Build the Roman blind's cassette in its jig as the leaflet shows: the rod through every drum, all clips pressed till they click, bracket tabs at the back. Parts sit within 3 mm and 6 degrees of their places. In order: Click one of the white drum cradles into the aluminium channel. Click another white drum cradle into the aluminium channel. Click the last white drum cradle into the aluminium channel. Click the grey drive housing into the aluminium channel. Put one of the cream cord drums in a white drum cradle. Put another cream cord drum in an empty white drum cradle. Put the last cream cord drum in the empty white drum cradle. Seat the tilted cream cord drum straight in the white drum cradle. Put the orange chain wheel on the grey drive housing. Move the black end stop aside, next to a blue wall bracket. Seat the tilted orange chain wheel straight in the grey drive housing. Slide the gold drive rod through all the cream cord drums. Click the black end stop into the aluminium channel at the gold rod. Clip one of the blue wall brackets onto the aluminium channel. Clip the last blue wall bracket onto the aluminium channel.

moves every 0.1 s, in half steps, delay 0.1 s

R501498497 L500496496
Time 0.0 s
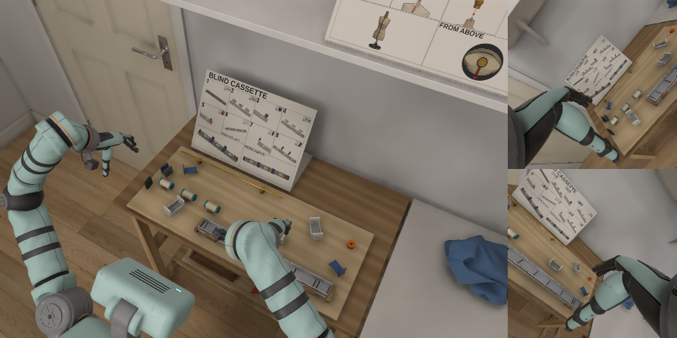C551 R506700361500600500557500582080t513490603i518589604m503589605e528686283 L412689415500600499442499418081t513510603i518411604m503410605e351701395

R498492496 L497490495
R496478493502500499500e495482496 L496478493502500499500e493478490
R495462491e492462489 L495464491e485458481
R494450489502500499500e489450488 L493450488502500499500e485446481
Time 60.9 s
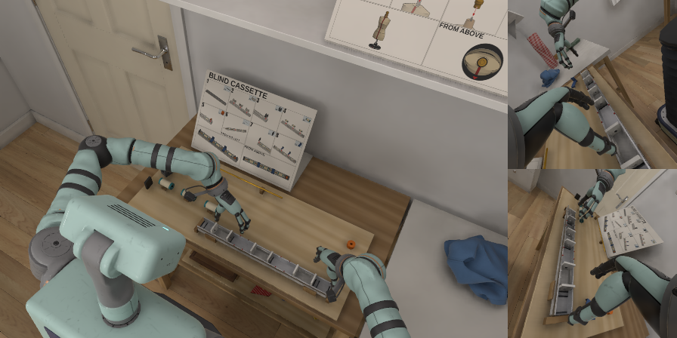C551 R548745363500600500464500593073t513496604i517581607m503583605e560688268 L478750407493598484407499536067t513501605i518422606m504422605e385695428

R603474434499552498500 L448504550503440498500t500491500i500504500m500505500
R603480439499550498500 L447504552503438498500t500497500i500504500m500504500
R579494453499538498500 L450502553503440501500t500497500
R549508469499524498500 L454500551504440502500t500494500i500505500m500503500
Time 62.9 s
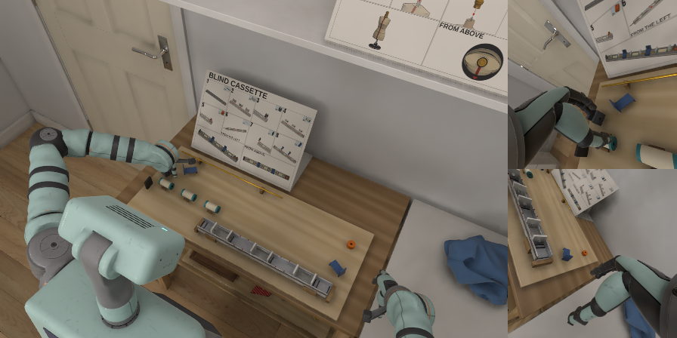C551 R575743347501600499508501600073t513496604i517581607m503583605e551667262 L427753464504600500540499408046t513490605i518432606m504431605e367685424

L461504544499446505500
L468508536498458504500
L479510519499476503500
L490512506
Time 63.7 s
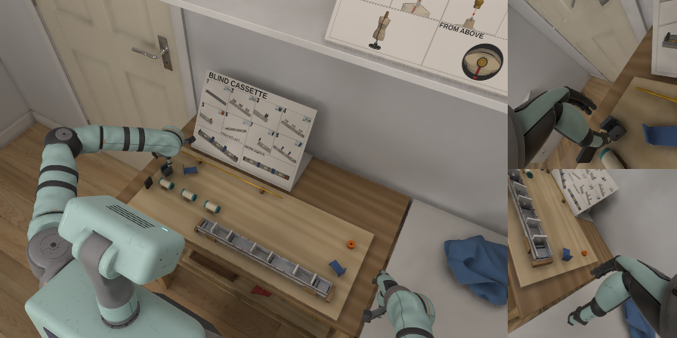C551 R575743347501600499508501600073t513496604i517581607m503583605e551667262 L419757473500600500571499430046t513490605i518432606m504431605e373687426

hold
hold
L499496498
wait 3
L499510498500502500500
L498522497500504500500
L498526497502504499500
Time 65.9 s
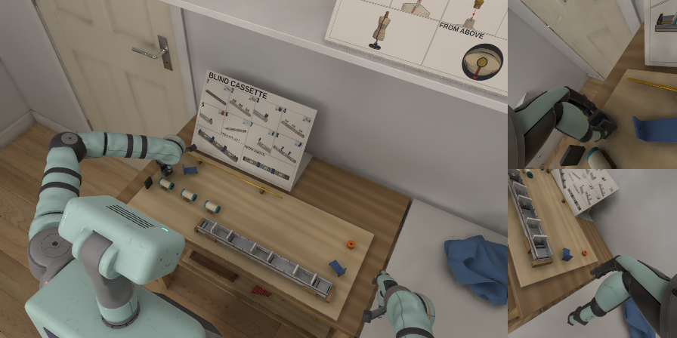C551 R575743347501600499508501600073t513496604i517581607m503583605e551667262 L419766473501600500570500428026t513481605i518443606m504443606e373691426

L500472500t502477492i499515495m500506497
L500456500t503475491i499515494m500507497
L499446498t503475491i499517494m500509497
L500440496t503476492
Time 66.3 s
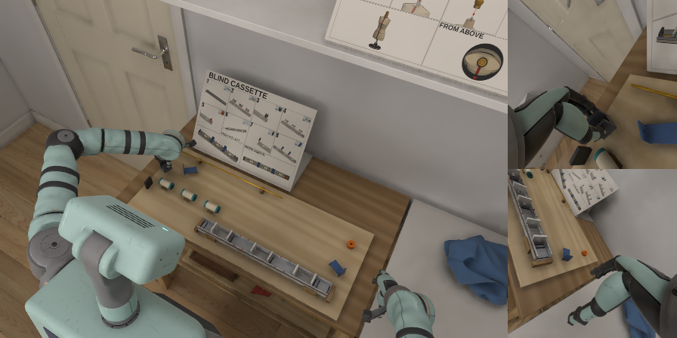C551 R575743347501600499508501600073t513496604i517581607m503583605e551667262 L419759473501600500570500428023t513479604i518444605m503443605e373689426

L502444492498504501500
L517454481498514501500
L539468463498526501500
L561482443498542501500
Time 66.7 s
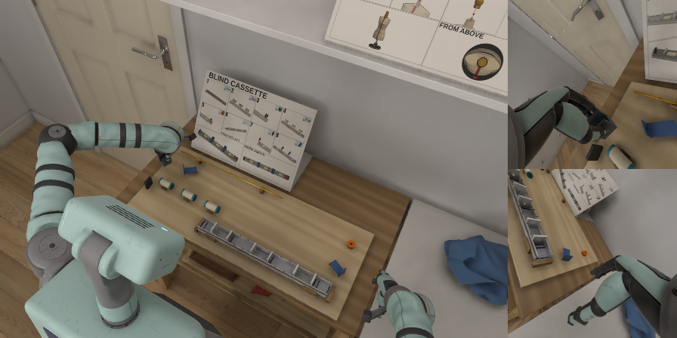C551 R575743347501600499508501600073t513496604i517581607m503583605e551667262 L424748469500600500561500421023t513479604i517444605m503444605e371682425

L577492426499552503500
L584494418499556503500e531496505
L585492417497558502500e535494505
L585490419498560504500e541502506
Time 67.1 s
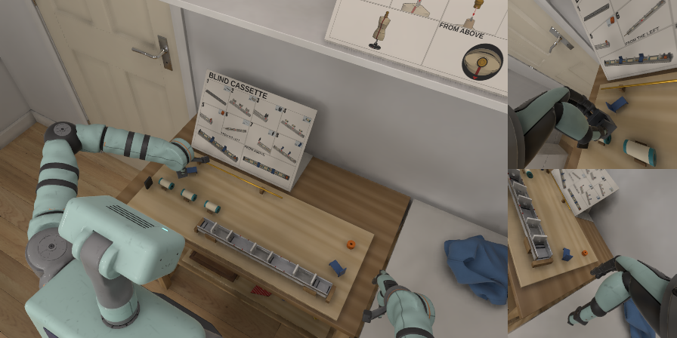C551 R575743347501600499508501600073t513496604i517581607m503583605e551667262 L442747452497600499523500403023t513479604i517444605m503444605e377681426

L586492418499560503500
L587496420498558501500
L588496422498558501500
L588496422499560503500
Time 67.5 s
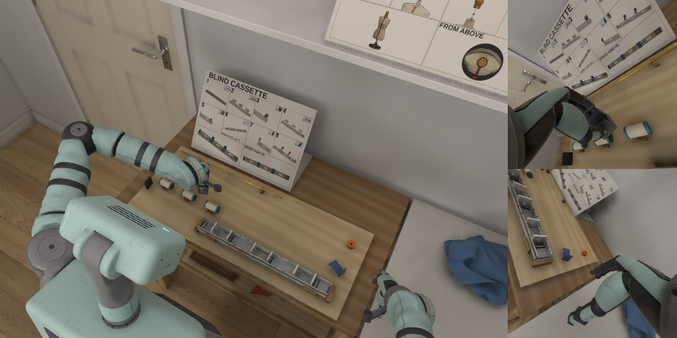C551 R575743347501600499508501600073t513496604i517581607m503583605e551667263 L460746437495600501484500401023t513479604i517444605m503444605e385682427

L587496420501560502500
L587494420500558500500
L587494420500558500500t501475491
L588494422500560500500
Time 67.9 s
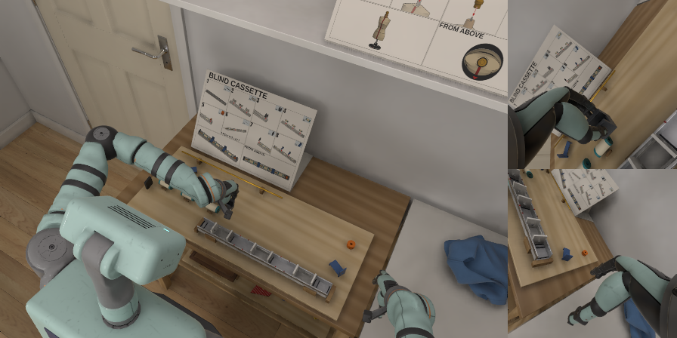C551 R575743347501600499508501600073t513496604i517581607m503583605e551667262 L483745417493600505437499422023t513479604i517444605m503444605e403687426

L587496423500558500500
L588498424503558501500
L590498425502560499500
L589498426502560499500
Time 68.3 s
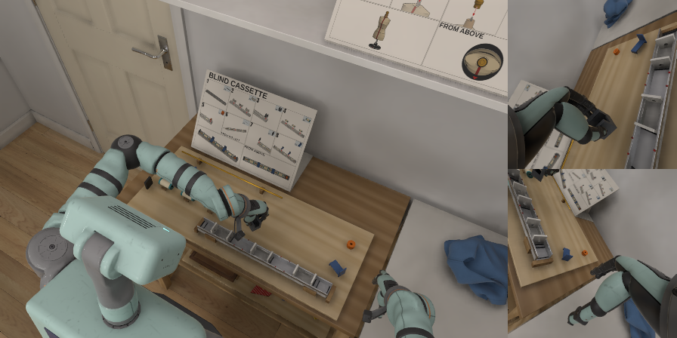C551 R575743347501600499508501600073t513496604i517581607m503583605e551667263 L503745401494599509410499457023t512479604i517444605m503444605e418692421

L585498424502558499500
L584498422502558496500
L586496421502560496500
L588496422502560496500
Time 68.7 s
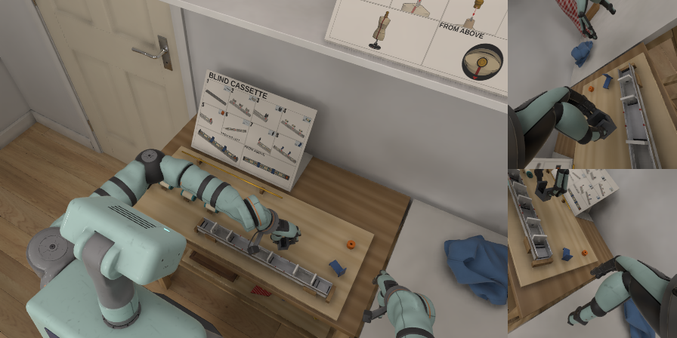C551 R575743347501600499508501600073t513496604i517581607m503583605e551667262 L523745384499599513400498501023t512479604i517444605m503444605e434697412

L587494423502558496500
L579494425502556496500
L568498431501550497500
L546506452501534497500e545508436
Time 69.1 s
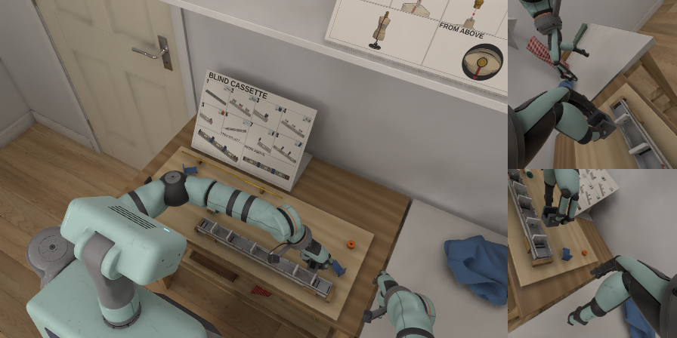C551 R575743347501600499508501600073t513496604i517581607m503583605e551667263 L542745368504599513409498542023t512479604i517444605m503444605e449701396

R497496499 L524516474501518497500e525498460
L508522490501508497500e513498478
L499526498e507500491
L497520499t503476492e503500493
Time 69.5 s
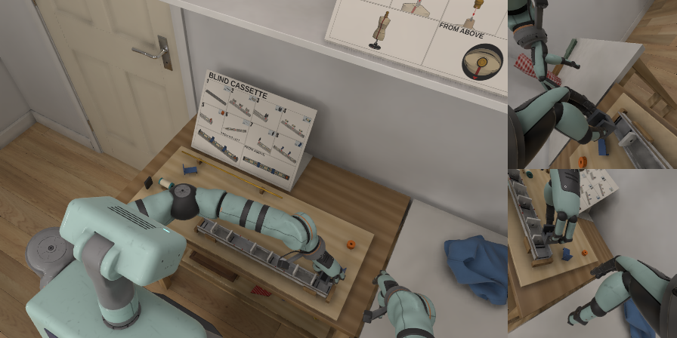C551 R575743347501600499508501600073t513496604i517581607m503583605e551667262 L545750364506599513414499550023t511479604i517444605m503444605e452700391

L498514497e503500493
hold
hold
hold
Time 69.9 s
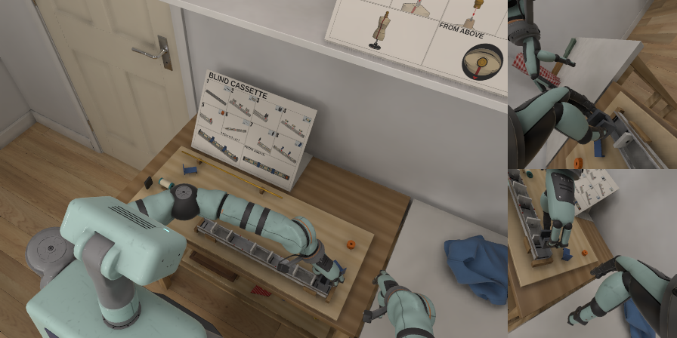C551 R575743347501600499508501600073t513496604i517581607m503583605e551667262 L545752364507599513413499550023t512479604i517444605m503444605e453700391

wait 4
L495496499
hold
hold
hold
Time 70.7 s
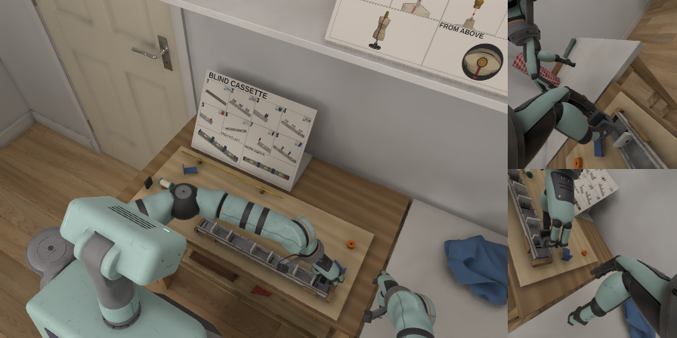C551 R575743347501600499508501600073t513496604i517581607m503583605e551667262 L545752364507599513413499550023t512479604i517444605m503444605e452700391

L495508496497500495500
L493518492494498490500t504475491e493510511
L494518494e496504505
L496512498e501502495
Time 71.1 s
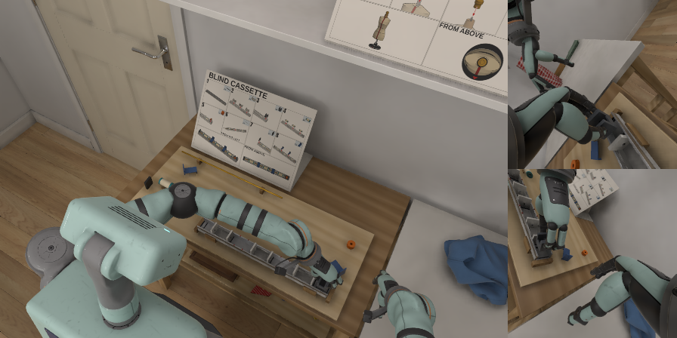C551 R575743347501600499508501600073t513496604i517581607m503583605e551667262 L545756363511599511413504549023t512479604i517444605m503444605e451700393

L494506494e501502495
L492500491e501500497
L494500494496502500500e502504496
L498502501492500502500e505508492
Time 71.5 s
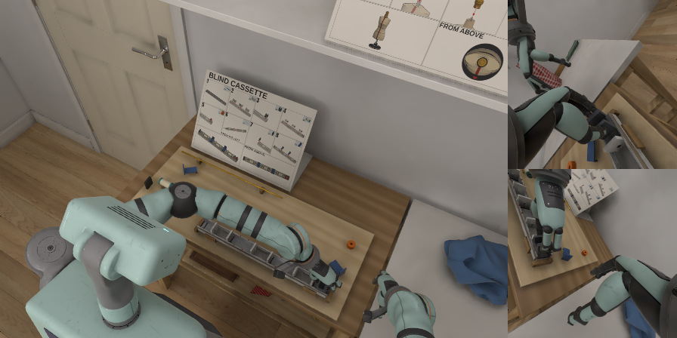C551 R575743347500600499508501600073t513496604i517581607m503583605e551667262 L545757362511599509413505550023t512479604i517444605m503444605e451700392

L500504504490500506500e509514488
L502506503486500508500
L502510503486500508500
L499512505488500507500e508518482
